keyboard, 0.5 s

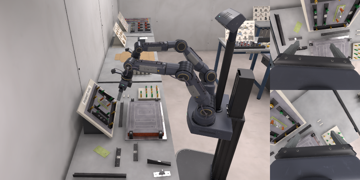R -61 787 1544, -33 93 19, 50 0 87, 110. L -109 751 1137, -30 95 6, 22 0 98, 110. Base. Camera 1966, -2 54 84, 100 3 0

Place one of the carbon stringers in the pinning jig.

R> a1 s2 L> a1 s2 B 69 112 0.7
